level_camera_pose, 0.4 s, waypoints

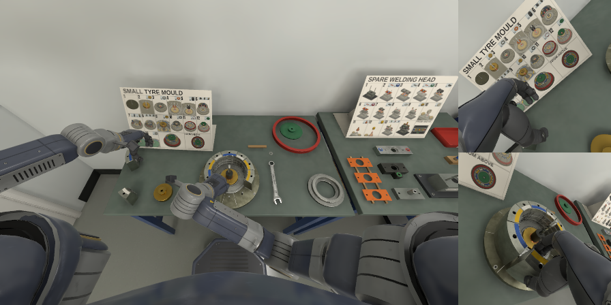R -56 612 232, 0 100 0, 53 0 85, 34, tips 13 22 124, 23 71 125, 5 71 125, -11 43 56, -22 42 51. L -337 531 367, 0 100 0, -17 0 -98, 54, tips 15 -12 124, 24 -81 125, 6 -82 125, -10 -40 66, -21 -39 60. Base. Head 0 56. Camera 704, 0 83 56, 100 0 0
R486653308500600500553500585034t500500500i500500500m500500500r500500500l500500500 L416633342500600500483500402054t500500500i500500500m500500500r500500500l500500500 B500500500 E500500

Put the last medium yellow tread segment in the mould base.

R488654311501600500552500585019t504544481i498477493m500479491l501499501 Ll499500500
